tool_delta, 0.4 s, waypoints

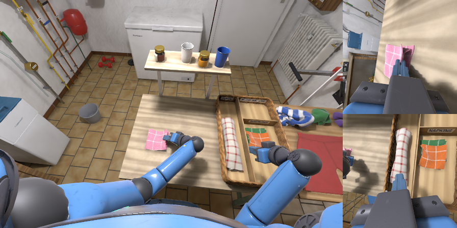R 357 623 255, -13 85 51, 98 4 17, 0. L -32 786 393, -67 60 44, 64 76 -6, 2. Base. Head 6 54. Camera 818, 0 81 58, 100 0 0

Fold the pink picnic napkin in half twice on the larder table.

R500500500500500500503 L499502499500500500514 B500500500
